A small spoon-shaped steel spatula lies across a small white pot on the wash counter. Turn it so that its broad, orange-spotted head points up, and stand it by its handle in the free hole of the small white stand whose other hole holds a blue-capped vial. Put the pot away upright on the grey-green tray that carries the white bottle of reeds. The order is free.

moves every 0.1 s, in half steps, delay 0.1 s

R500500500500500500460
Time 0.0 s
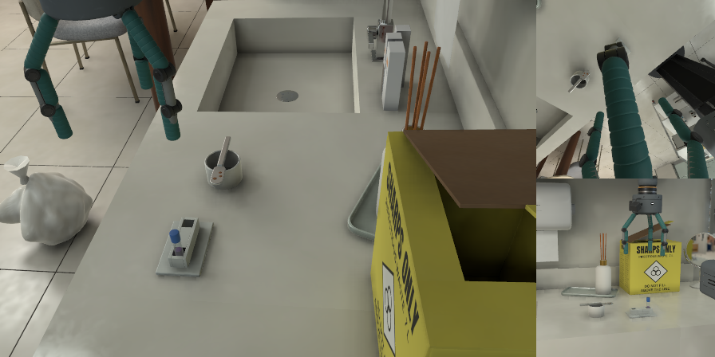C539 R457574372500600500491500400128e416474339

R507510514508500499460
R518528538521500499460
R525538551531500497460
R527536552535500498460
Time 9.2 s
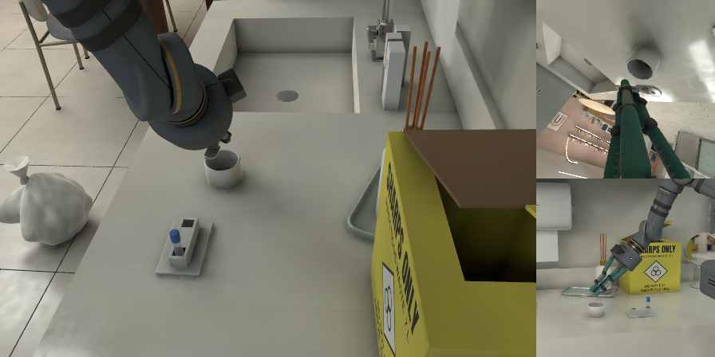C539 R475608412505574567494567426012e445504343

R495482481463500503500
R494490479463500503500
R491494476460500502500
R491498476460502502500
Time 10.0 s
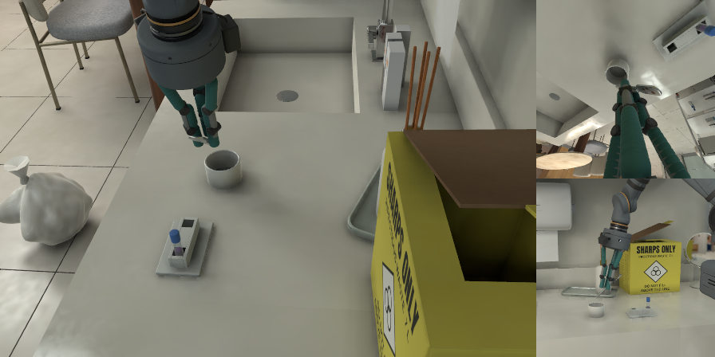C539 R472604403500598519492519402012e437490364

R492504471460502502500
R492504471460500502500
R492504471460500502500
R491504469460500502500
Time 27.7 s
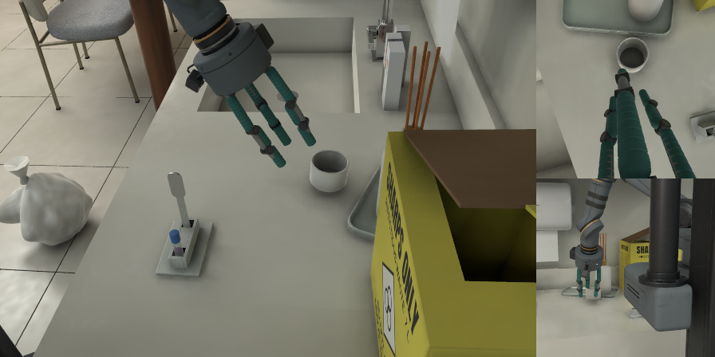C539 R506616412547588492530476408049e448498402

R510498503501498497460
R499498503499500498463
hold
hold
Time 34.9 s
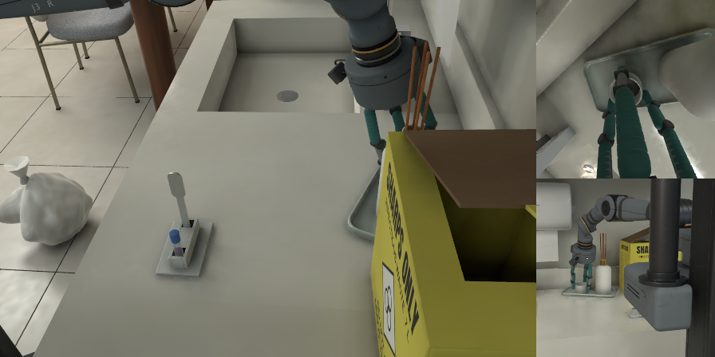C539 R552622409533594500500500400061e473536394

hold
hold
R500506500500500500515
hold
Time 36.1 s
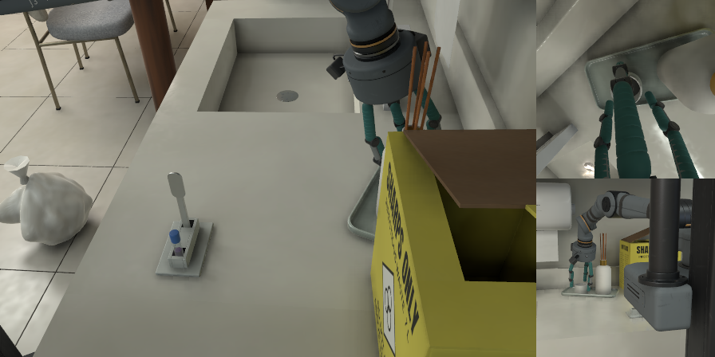C539 R551619409534594500500500400076e472532394

R428458513
R417466513
R416472514
R419472512
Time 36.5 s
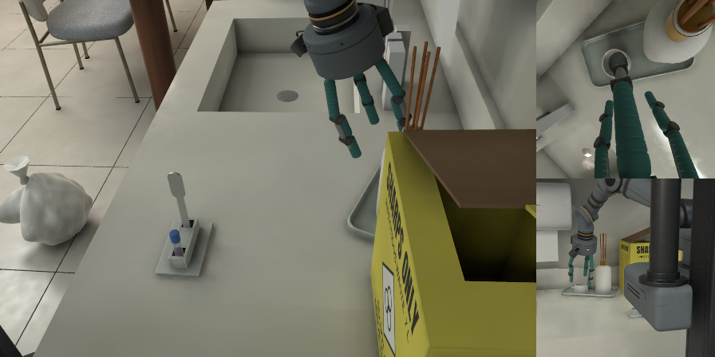C539 R536610412535594500500500400076e465512393

R428474511
R436478510
R454486508
R480494503
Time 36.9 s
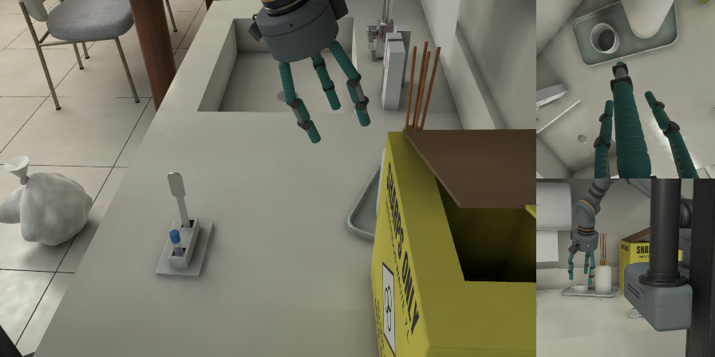C539 R521604414535594500500500400076e455499394

hold
R502502499
hold
hold
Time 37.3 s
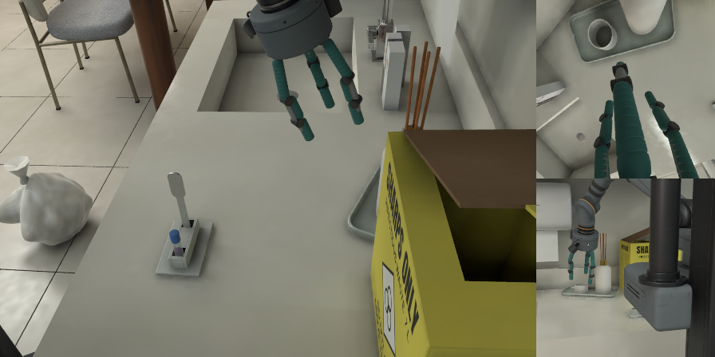C539 R520604414534594500500500400076e454498394

hold
hold
hold
hold
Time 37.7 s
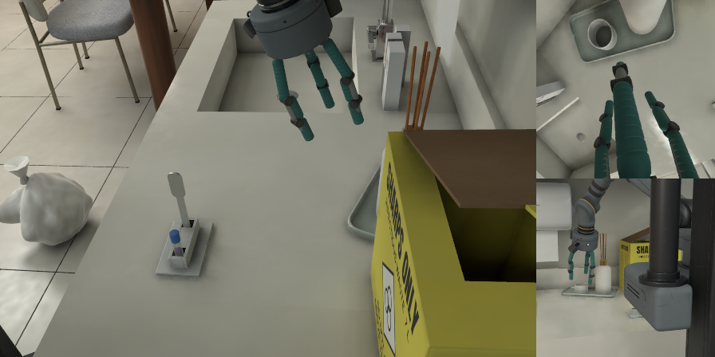C539 R520604414533594500500500400076e454498394

hold
hold
hold
hold
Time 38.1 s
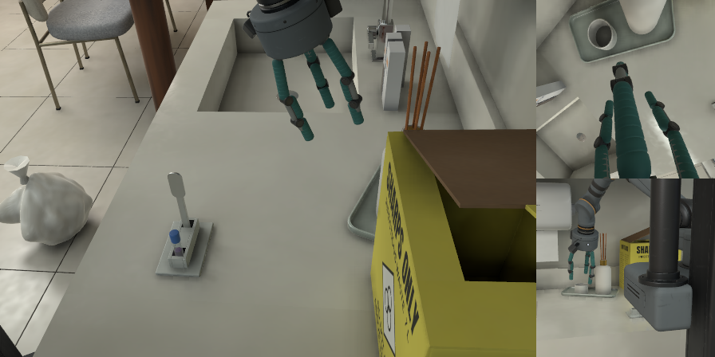C539 R520604414533594500500500400076e454498394

done
